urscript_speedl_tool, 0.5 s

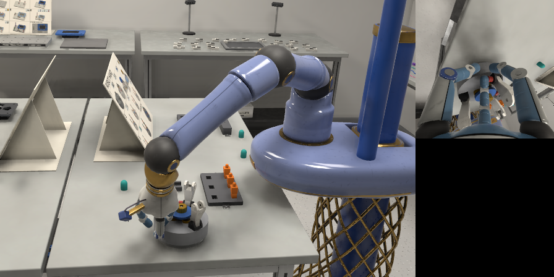R -93 643 981, -8 92 39, -20 -40 89, 20, tips 0 -19 146, 16 9 146, -16 8 146. Base. Camera 1526, 2 39 92, 100 -4 0

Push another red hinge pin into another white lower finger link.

speedl(in_tool([0.001, 0.006, 0.001, 0.00, 0.00, 0.00]), a=5)
rq_move(217)
set_thumb([0.000, 0.000, 0.000])
set_index([0.000, 0.000, 0.000])
set_middle([0.001, 0.008, 0.001])
set_base([0.000, 0.000, 0.000])
